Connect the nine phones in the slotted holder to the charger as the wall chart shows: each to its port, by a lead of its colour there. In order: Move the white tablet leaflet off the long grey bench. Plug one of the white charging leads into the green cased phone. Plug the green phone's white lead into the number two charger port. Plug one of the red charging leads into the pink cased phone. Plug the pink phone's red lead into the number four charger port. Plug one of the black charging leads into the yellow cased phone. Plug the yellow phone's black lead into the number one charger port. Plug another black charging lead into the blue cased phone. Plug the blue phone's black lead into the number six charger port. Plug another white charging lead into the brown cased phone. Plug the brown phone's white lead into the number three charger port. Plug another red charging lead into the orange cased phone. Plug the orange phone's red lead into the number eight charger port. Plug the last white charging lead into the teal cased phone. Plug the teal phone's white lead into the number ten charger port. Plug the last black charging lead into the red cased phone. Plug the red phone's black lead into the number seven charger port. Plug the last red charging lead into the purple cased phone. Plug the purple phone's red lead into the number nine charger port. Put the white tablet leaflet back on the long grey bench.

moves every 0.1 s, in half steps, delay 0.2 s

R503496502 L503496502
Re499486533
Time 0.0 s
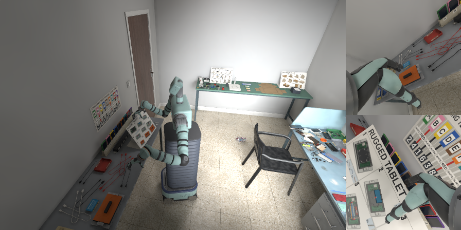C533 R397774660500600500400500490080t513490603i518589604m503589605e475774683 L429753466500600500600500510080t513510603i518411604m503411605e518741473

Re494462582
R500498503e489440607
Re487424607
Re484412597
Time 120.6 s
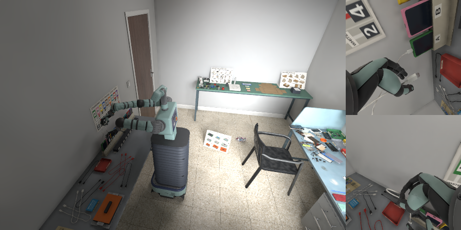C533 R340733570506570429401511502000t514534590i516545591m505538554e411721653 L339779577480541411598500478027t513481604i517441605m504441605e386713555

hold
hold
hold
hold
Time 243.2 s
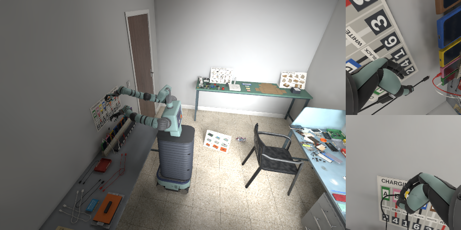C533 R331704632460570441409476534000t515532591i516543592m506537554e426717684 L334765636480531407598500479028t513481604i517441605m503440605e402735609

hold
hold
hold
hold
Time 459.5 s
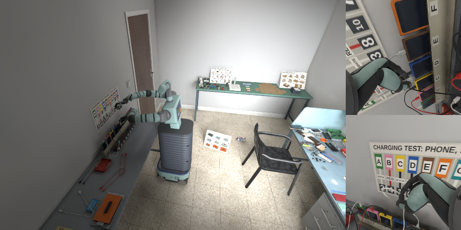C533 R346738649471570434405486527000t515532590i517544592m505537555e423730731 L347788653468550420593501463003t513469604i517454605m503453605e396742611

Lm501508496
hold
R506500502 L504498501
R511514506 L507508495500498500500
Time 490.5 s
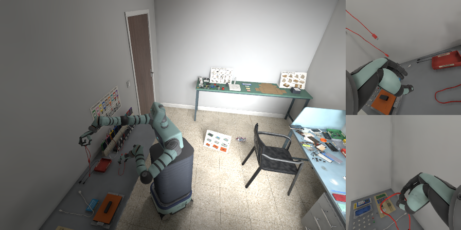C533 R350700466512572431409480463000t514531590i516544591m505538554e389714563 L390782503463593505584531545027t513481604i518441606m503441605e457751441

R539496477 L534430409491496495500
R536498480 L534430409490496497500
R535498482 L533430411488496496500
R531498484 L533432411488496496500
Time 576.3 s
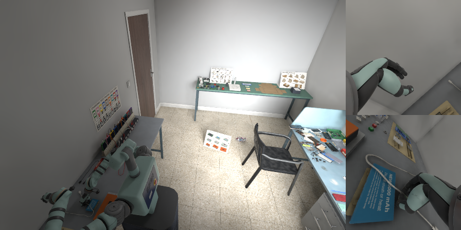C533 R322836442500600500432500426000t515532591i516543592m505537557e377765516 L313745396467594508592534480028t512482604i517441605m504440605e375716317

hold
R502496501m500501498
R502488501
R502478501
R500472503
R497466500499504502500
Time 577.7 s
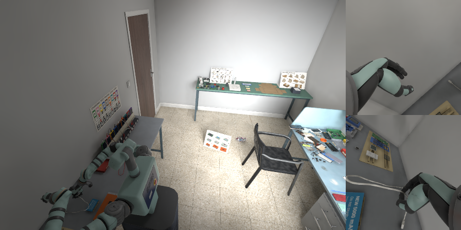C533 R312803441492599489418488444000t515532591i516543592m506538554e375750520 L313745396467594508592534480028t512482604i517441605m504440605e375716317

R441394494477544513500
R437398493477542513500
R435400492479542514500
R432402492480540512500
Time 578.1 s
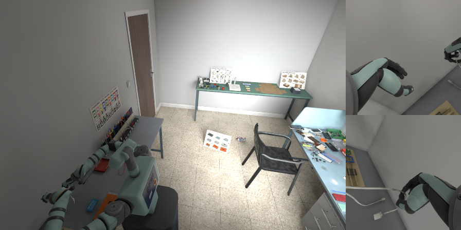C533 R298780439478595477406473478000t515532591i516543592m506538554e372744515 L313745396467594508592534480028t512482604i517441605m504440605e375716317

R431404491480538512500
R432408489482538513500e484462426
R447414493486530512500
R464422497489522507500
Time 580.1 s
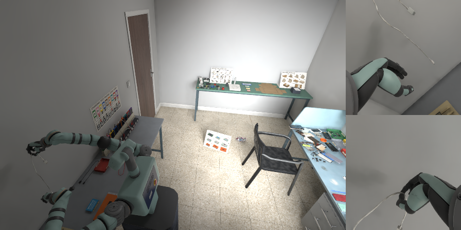C533 R286686436454584472412461526000t515532590i516543592m506538554e378699480 L313745396467594508592534480028t512482604i517441605m504440605e375716318

R523498503
R519498502
R515498504
R513498503
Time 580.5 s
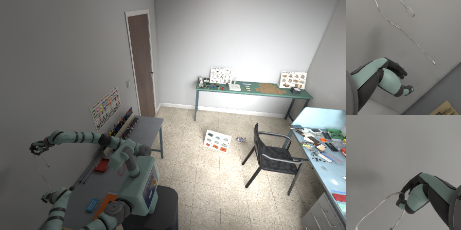C533 R290686437454584472412461526000t515532590i516543592m506538554e377700486 L313745396467594508592534480028t512482604i517441605m504440605e375716318

R510496503
hold
hold
R506498502
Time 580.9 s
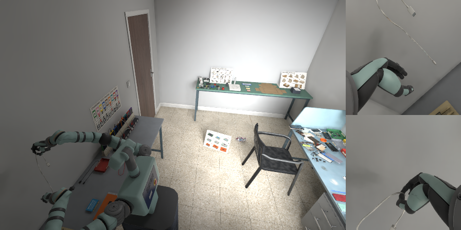C533 R292686437454584472412461526000t515532590i516543592m506538554e377700487 L313745396467594508592534480028t512482604i517441605m504440605e375716318

hold
hold
hold
hold
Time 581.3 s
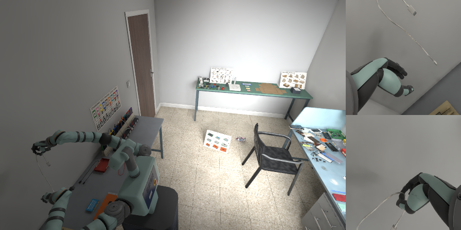C533 R292686437454584472412461526000t515532590i516543592m506538554e377700487 L313745396467594508592534480028t512482604i517441605m504440605e375716318

hold
hold
hold
hold
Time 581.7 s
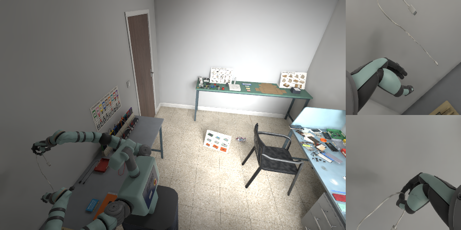C533 R292686437454584472412461526000t515532590i516543592m506538554e377700487 L313745396467594508592534480028t512482604i517441605m504440605e375716318

B500499500
B500496500
B500492500
B499488500
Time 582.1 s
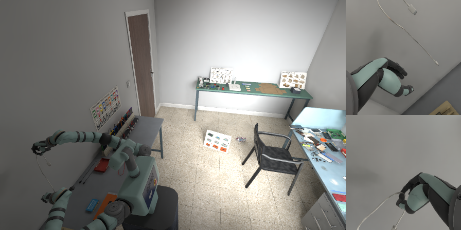C533 R292686437454585472412461526000t515532590i516543592m506538554e377700487 L313745396467594508592534480028t512482604i517441605m504440605e375716318

B499484500
B499480500
B499476500
R505498504 B499472501
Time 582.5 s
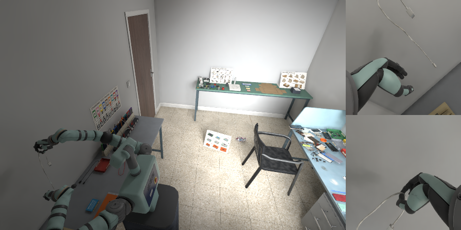C533 R294686443454584472412461526000t515532590i516543592m506538554e379700495 L315745402467594508592534480028t512482604i517441605m504440605e376716325

B498468501
B498465500
B498462500
B498459500
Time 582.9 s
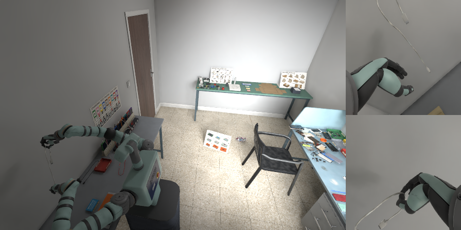C533 R297686455454585472412461526000t515532590i516543592m506538554e383700509 L318745415467594508592534480028t512482604i517441605m504440605e380716338

B498455500
B498452501
B498449501
B497446500
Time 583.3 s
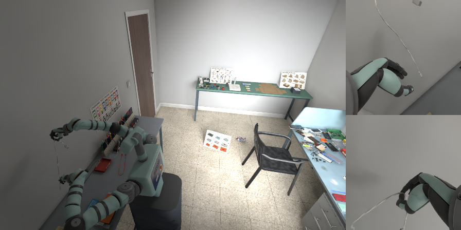C533 R302686474454585472412461526000t515532590i516543592m506538554e387700527 L323745433467594508592534480028t512482604i517441605m504440605e385716357

B497443500
B497441501
B497439501
B497437501
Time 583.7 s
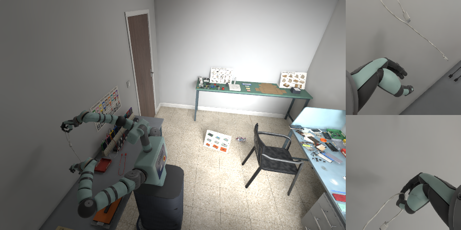C533 R308686497454584472412461526000t515532590i516543592m506538554e394700552 L330745457467594508592534480028t512482604i517441605m504440605e392716382

B497435501
B497433500
B497431500
B496430501
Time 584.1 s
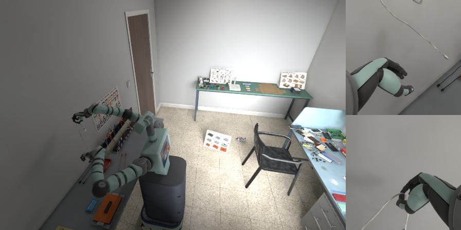C533 R315686524455585472412461525000t515532590i516543592m506538554e401700579 L337745484467594508592534481028t512482604i517441605m504440605e399716409

B496428501
B497427500
B497427501
B496427501
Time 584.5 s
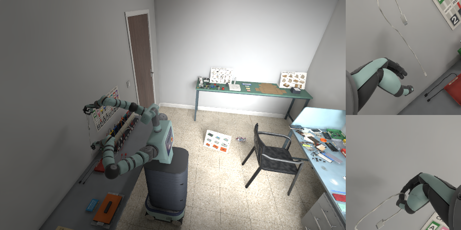C533 R323686555455584472412461525000t515532590i516543592m506538554e409700610 L345745514467594508592534481028t512482604i517441605m504440605e408716440

B496426501
B496426501
B496426500
B497426500
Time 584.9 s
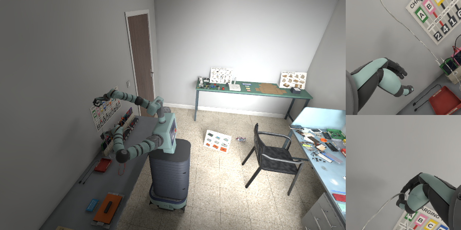C533 R331686586455585472411461525000t515532590i516543592m506538554e417700642 L353745546467594508592534481028t512482604i517441605m504440605e416716472

B497426501
B496427501
B496428501
B497430501
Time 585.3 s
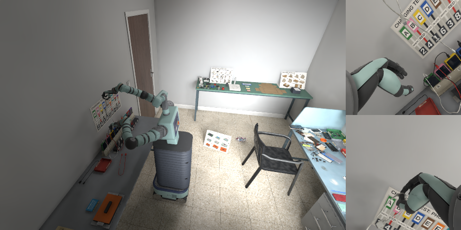C533 R339686618455585472411461525000t515532590i516543592m506538554e425700674 L361745578467594508592534481028t512482604i517441605m504440605e424716504

B497431500
B497432500
B497434501
B497436501
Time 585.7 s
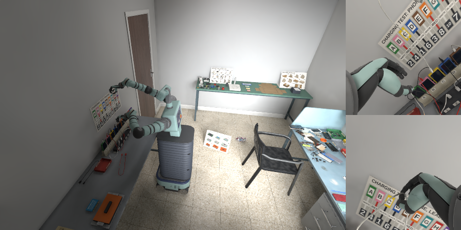C533 R347686648455584472411461525000t515532590i516543592m506538554e432700704 L369745608466594508592534481028t512482604i517441605m504440605e432716534

B497438501
B497440500
B497442500
B497446501
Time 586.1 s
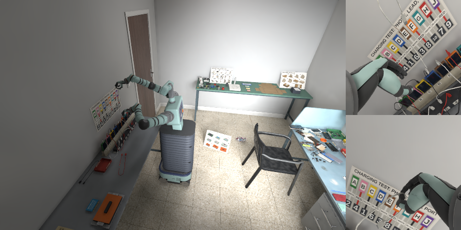C533 R354686676455584471411461524000t515532590i516543592m506538554e439700731 L376745635466594507592534482028t512482604i517441605m504440605e439716561

B497448501
B498451500
B498454500
B498457501
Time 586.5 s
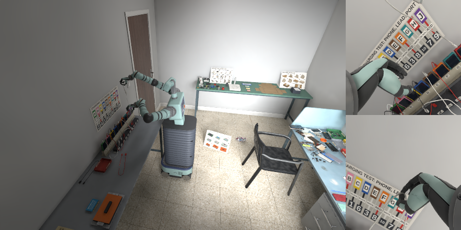C533 R360686699455584471411461524000t515532590i516543592m506538554e444700753 L382745658466594507592534482028t512482604i517441605m504440605e445716583

B498461501
B498464500
B498467500
B499471500
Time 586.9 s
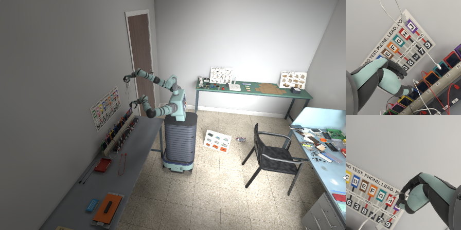C533 R364686717455584471411461524000t515532590i516543592m506538554e448700770 L386745676466594507592534482028t512482604i517441605m504440605e449716600

B499475500
B499479500
B499482500
B499486501
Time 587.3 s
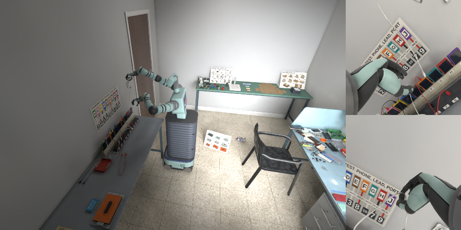C533 R367686729455584471411461524000t515532590i516543592m506538554e451700782 L389745689466594507592534482028t512482604i517441605m504440605e452716612

B499490501
B500494500
hold
hold
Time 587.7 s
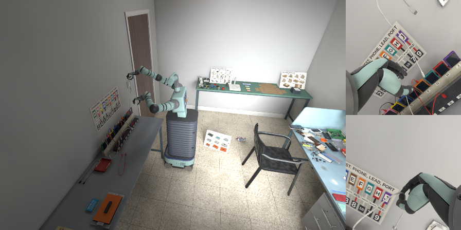C533 R368686734455584471411461524000t515532590i516543592m506538554e452700786 L390745693466594507592534482028t512482604i517441605m504440605e453716616

hold
hold
hold
hold
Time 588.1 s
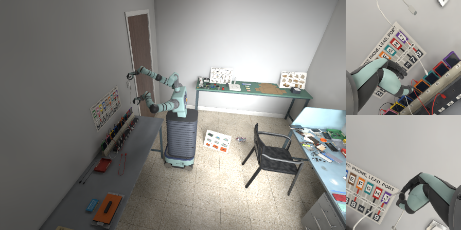C533 R368686734455585471411461524000t515532590i516543592m506538554e452700786 L390745693467594507592534482028t512482604i517441605m504440605e453716616

hold
hold
hold
hold
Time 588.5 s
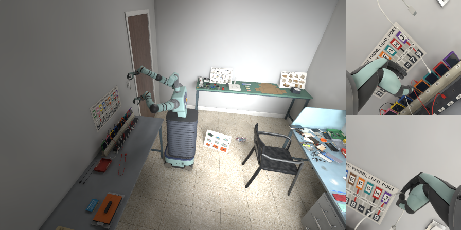C533 R368686734455584471411461524000t515532590i516543592m506538554e452700786 L390745694466594507592534482028t512482604i517441605m504440605e453716616

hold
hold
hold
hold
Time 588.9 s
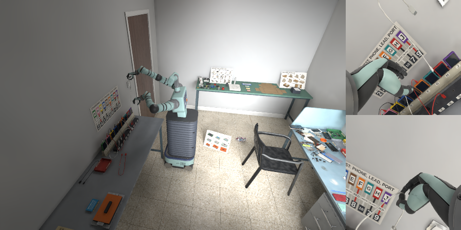C533 R368686734455584471411461524000t515532590i516543592m506538554e452700786 L390745694466594507592534482028t512482604i517441605m504440605e453716616

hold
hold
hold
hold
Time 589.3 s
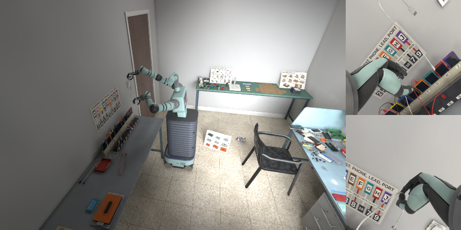C533 R368686734455584471411461524000t515532590i516543592m506538554e452700786 L390745694466594507592534482028t512482604i517441605m504440605e453716616

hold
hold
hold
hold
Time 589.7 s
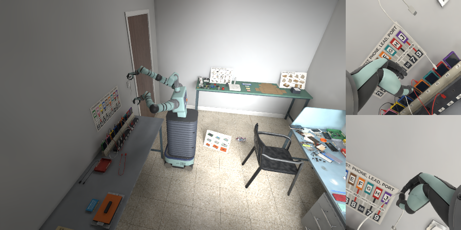C533 R368686734455584471411461524000t515532590i516543592m506538554e452700786 L390745694466594507592534482028t512482604i517441605m504440605e453716616

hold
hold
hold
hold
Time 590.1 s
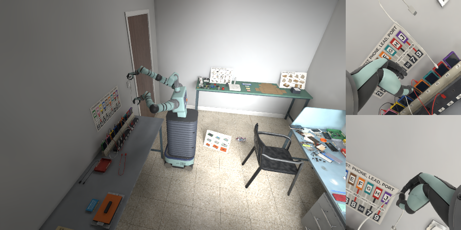C533 R368686734455584471411461524000t515532590i516543592m506538554e452700786 L390745694466594507592534482028t512482604i517441605m504440605e453716616

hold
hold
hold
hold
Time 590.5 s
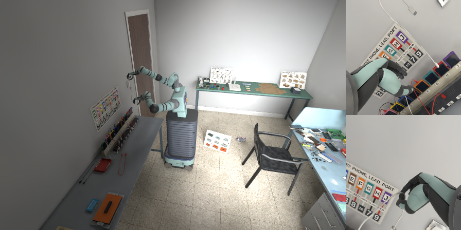C533 R368686734455584471411461524000t515532590i516543592m506538554e452700786 L390745694466594507592534482028t512482604i517441605m504440605e453716616

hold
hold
Re503494500
Re512480504
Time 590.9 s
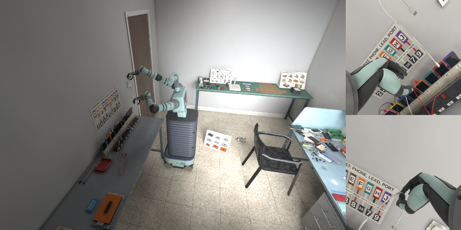C533 R368686734455584471411461524000t515532590i516543592m506538554e452700786 L390745694466594507592534482028t512482604i517441605m504440605e453716616

Re518470507
Re520468503
Re523466500
Re522468497
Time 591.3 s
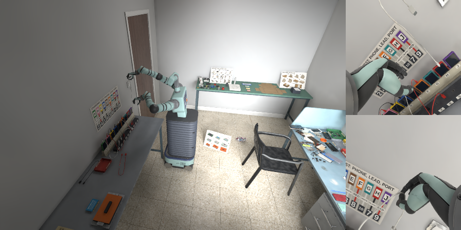C533 R368686734455584471411461524000t515532590i516543592m506538554e456694788 L390745694466594507592534482028t512482604i517441605m504440605e453716616

Re523470493
Re522472489
hold
hold
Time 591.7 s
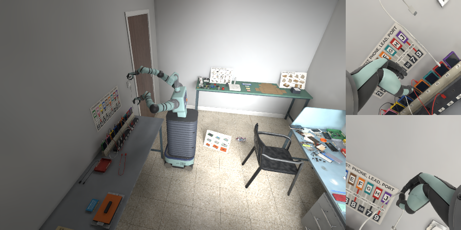C533 R368686734455584471411461524000t515532590i516543592m506538554e461687787 L390745694467594507592534482028t512482604i517441605m504440605e453716616

hold
hold
hold
R504500501 L502506517491498498500
